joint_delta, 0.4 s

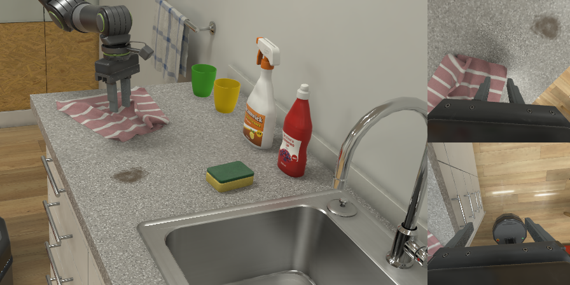R joints 69 -22 34 0 -99 34, 613 114 1051, 0 0 -100, 0 -100 0, 110. L joints 39 36 62 29 -99 25, 616 480 1003, 9 6 -99, 54 -84 0, 35. Torso joints 854. Camera 1968 67 1643, -79 40 -46, 41 91 9

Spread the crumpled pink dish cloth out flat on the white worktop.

R500500501500500500500 L515467429444561634500
